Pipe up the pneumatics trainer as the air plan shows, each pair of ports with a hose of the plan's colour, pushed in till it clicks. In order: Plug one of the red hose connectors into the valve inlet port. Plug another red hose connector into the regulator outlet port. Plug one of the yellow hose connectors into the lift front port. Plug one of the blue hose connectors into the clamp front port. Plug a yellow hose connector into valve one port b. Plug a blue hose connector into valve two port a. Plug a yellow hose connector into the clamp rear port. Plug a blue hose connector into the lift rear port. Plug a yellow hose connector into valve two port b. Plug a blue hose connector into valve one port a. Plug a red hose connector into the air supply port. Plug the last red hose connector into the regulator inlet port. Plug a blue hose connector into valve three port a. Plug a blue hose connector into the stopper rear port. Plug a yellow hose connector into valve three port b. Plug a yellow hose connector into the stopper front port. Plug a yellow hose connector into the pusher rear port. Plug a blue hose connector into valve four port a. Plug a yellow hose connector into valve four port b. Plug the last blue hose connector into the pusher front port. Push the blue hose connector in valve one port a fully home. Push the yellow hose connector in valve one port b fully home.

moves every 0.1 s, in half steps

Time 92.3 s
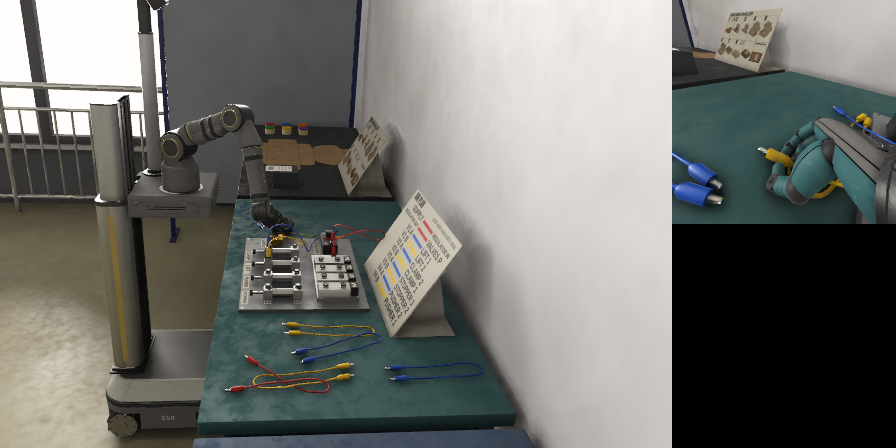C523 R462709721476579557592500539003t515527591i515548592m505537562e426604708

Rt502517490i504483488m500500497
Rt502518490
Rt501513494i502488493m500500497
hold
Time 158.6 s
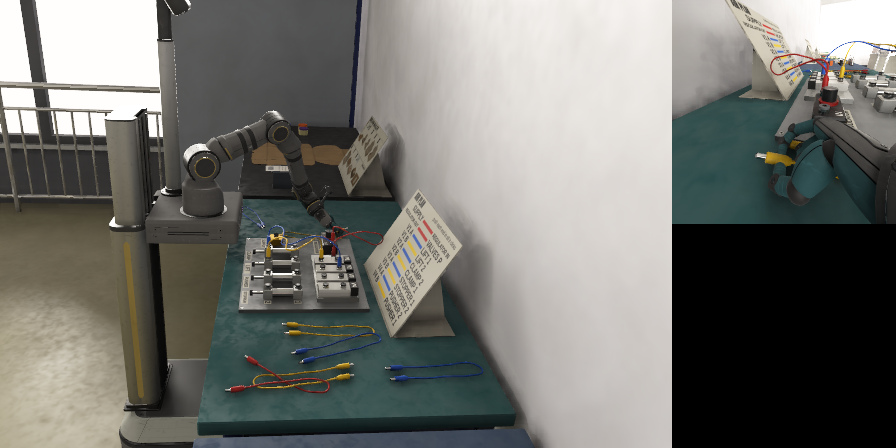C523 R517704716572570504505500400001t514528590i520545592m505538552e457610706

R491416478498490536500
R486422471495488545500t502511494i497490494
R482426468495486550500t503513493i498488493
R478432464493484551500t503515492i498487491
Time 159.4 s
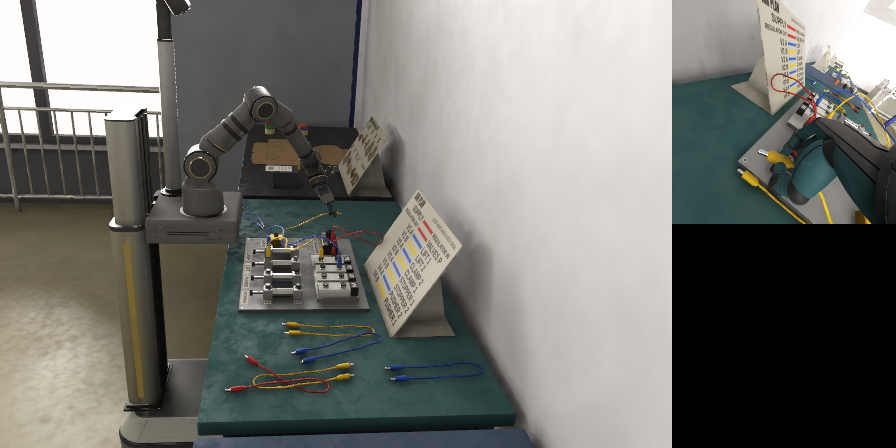C523 R509684706529595506520500402001t514528590i516545591m505538552e447588688

R464454446489484550500
R463458444489484550500
R462462442487484551500
R460468441487486551500
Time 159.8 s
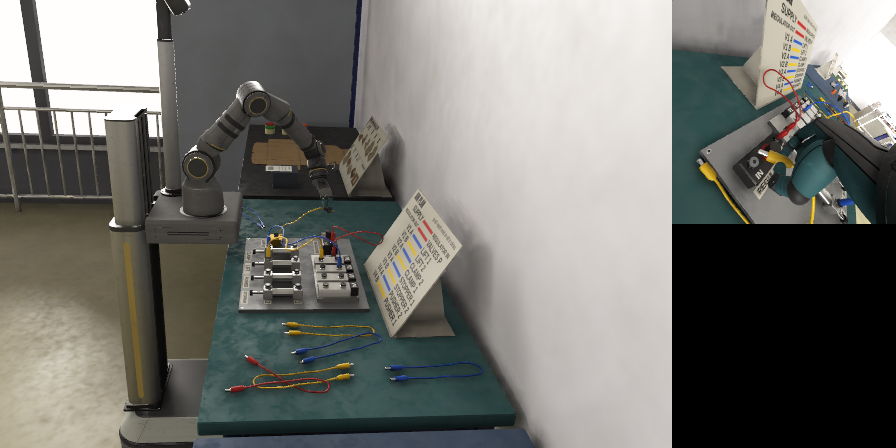C523 R502678697503600501528500404001t514528590i516545591m505538552e443583683

R459472439484484550500
R459476439484484548500
R459480439482484549500
R457486440482486549500
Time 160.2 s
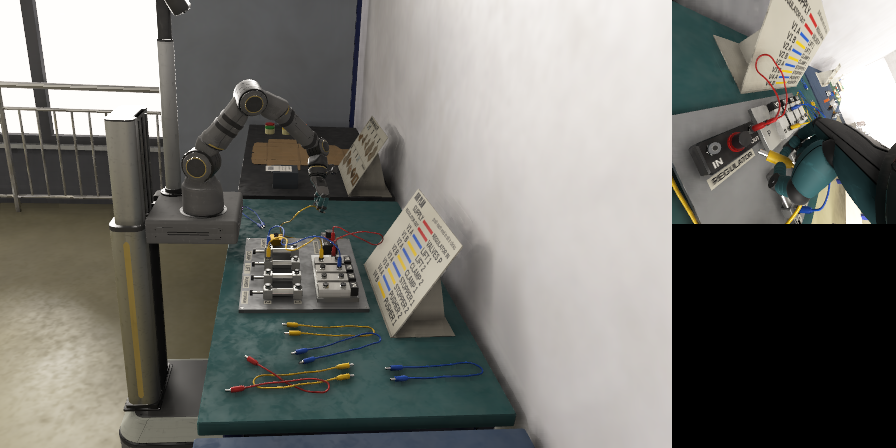C523 R495674687478597491536500407001t514528590i516545591m505538552e441582679

R460492441480486550500
R460498443479486548500t503519489
R461500445478484546500
R462504447478484546500t502517490i503484488
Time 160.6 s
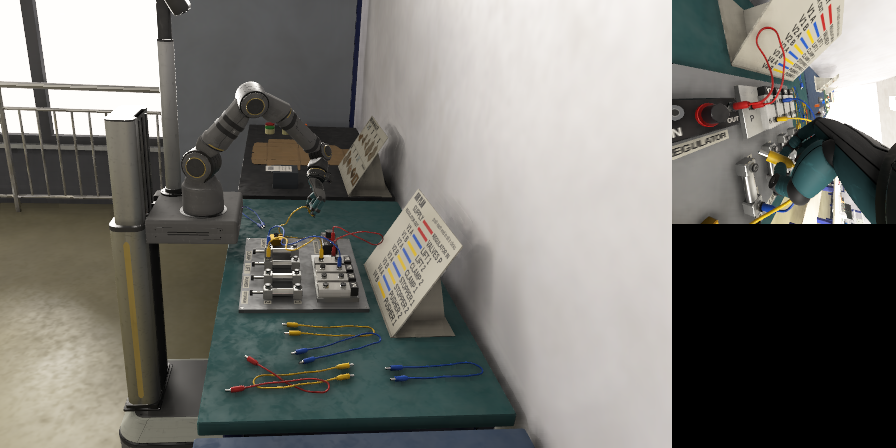C523 R488673678456587478543500410001t513528590i516545591m505538552e443583678

R464510450477484547500t502513493i503487491
R465516454476484545500t501508496i502491494m500500499
R469520459474484546500
R473526462473484544500
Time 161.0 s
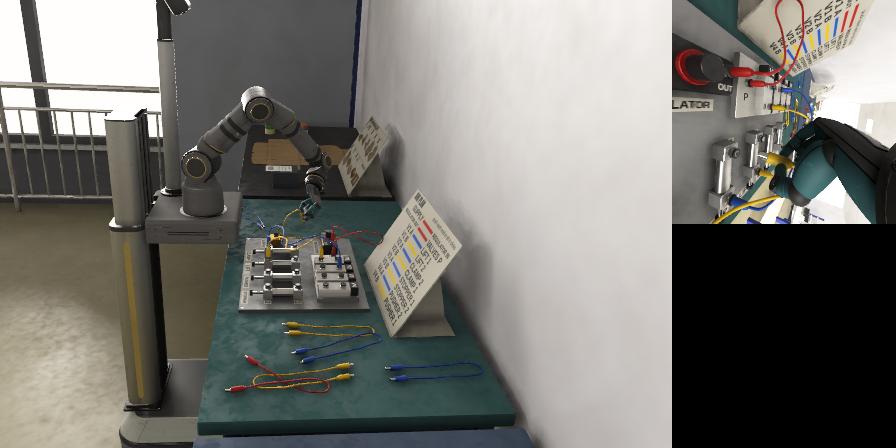C523 R482675671439570464551500414002t512527590i516545591m505538552e447586678

R475530467473484544500m500500501
R479532472473486540500
R482534479476488536500
R487542484479490528500
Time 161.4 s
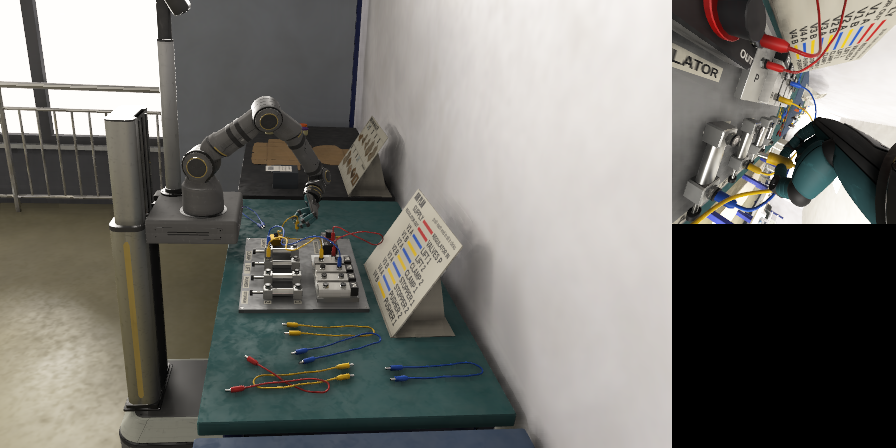C523 R478679666429550451557500418002t512527590i516545591m505538553e453593679

R490546487485492521500
R493538490
hold
hold
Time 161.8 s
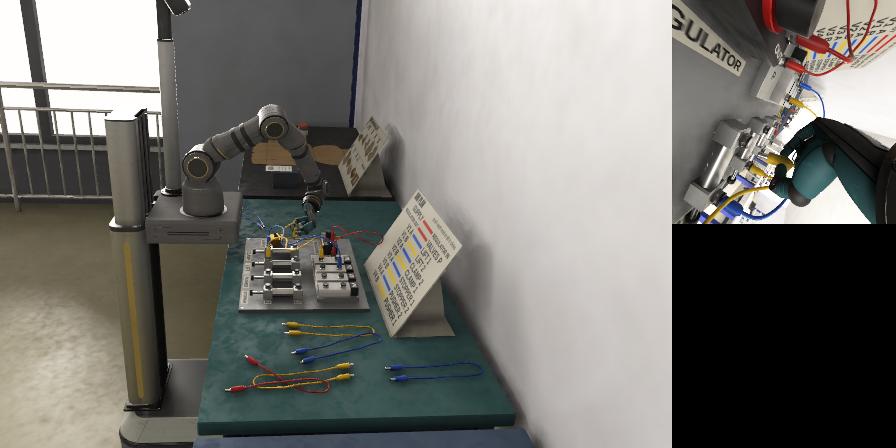C523 R477685665427542446559500419002t512527590i516545591m505538553e458600681

hold
hold
R499502498496500491500
R499504498490498482500
R498506496486498478500
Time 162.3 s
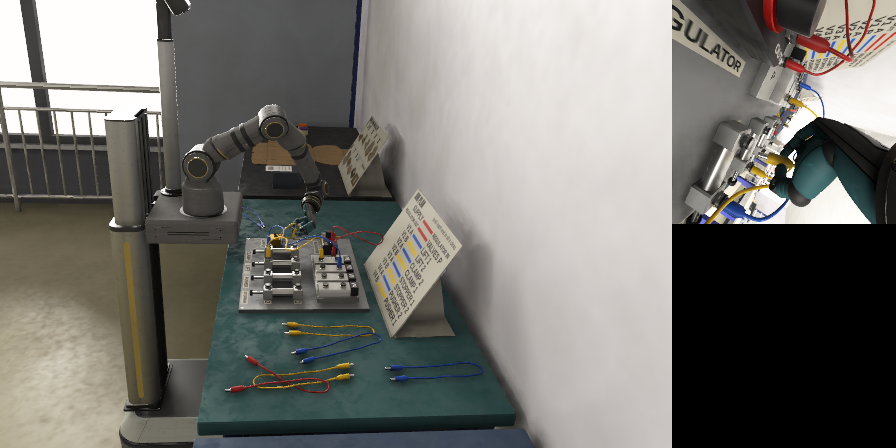C523 R477685665428544445559497420002t512527590i516545591m505538553e458600681

R498508496485498476500t501509496
R498512496487500479500
R499514498489500485500
R499512498494500492500
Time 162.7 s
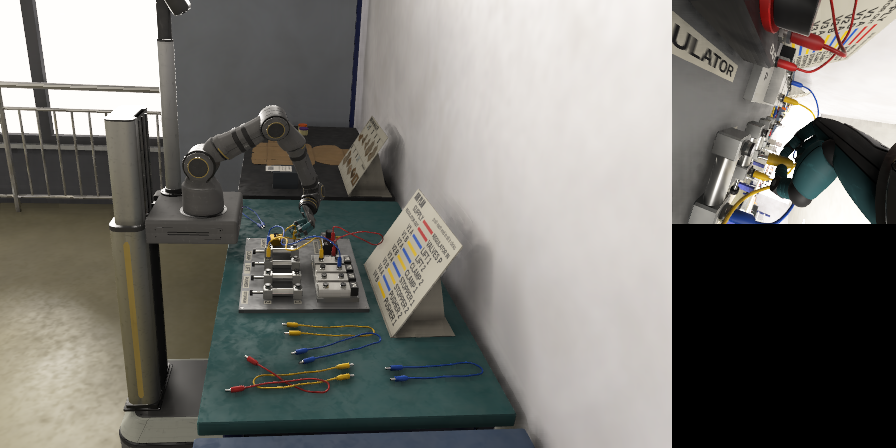C523 R477687664434547442559484421002t511527590i516545591m505538553e459601683

R501506497
hold
hold
hold
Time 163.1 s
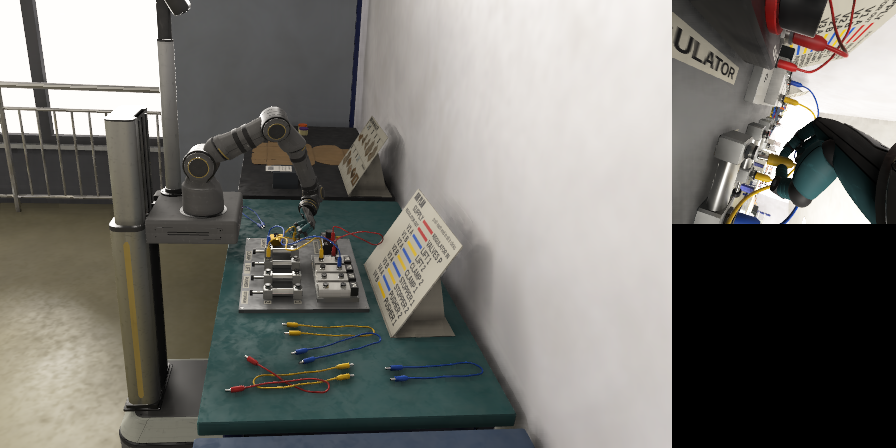C523 R477688664435548441558482421002t511527590i516545591m505538553e459602684

R500500500498500496500
R500500500495500493500
R502502499493500490500
R502502499492498491500
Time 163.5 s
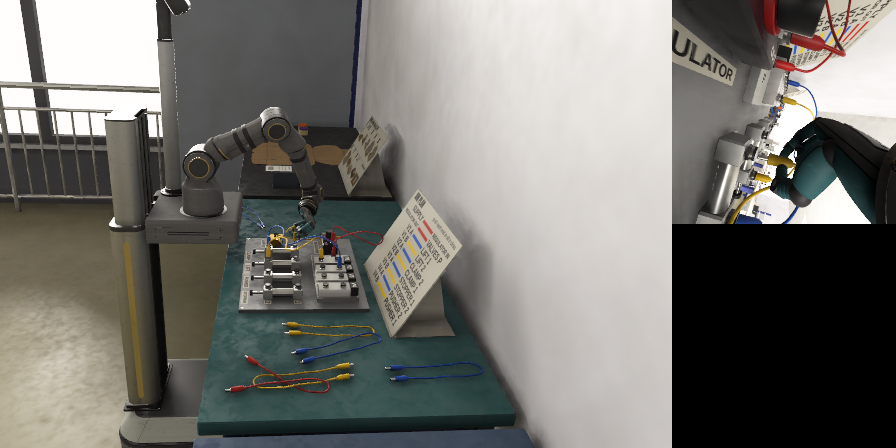C523 R477688664437549440558478421002t511527590i516545591m505538553e459602684

R502502499
R500504500496500495500
R499504498
R499506498
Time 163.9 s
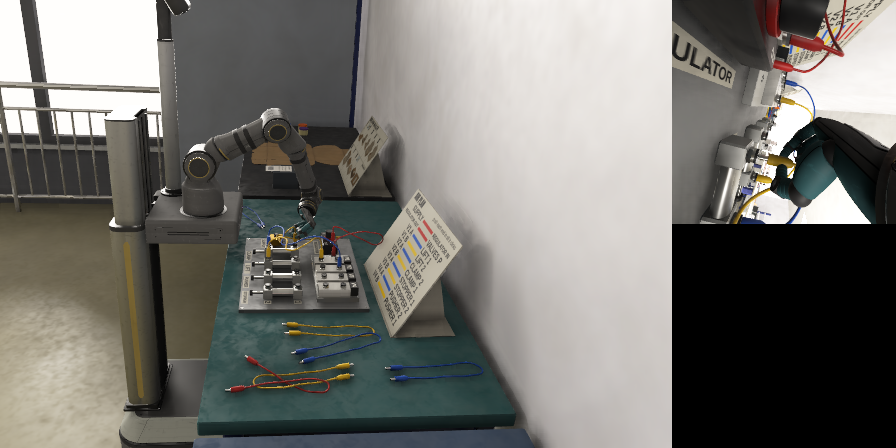C523 R477689664438549439557475422002t511527590i516545591m505538553e460603685

R499506498
R500506500
hold
R502504499
